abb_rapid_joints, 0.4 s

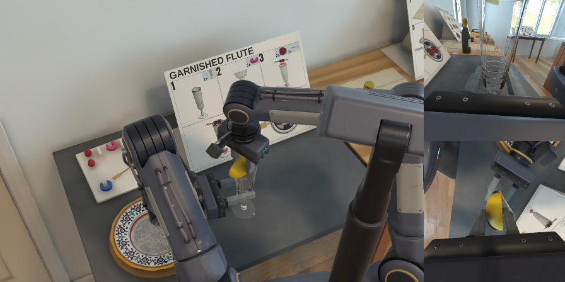R joints -42 34 15 85 -28 80 114, 372 84 218, 13 -6 -99, 76 65 6, 29. L joints 2 48 -21 118 80 88 12, 400 66 90, 12 -99 0, -99 -12 0, 42. Torso joints 455. Base. Camera -421 273 1150, 68 -10 -72, -17 -99 -2
T_ROB_R: MoveAbsJ [-42.1,34.2,15.4,84.6,-27.9,79.7,113.9], vmax, fine, tool0;
T_ROB_R: g_MoveTo 28.6;
T_ROB_L: MoveAbsJ [2.4,47.6,-21.1,117.6,79.9,88.2,11.6], vmax, fine, tool0;
T_ROB_L: g_MoveTo 42.5;
Set_torso [455.3];
Set_base [0.0,0.0,0.0];

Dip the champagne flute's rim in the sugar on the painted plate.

T_ROB_R: MoveAbsJ [-35.7,26.9,16.4,92.6,-24.1,71.5,109.5], vmax, fine, tool0;
T_ROB_R: g_MoveTo 24.0;
T_ROB_L: MoveAbsJ [2.5,47.7,-21.2,117.5,79.8,88.2,11.7], vmax, fine, tool0;
T_ROB_L: g_MoveTo 37.7;
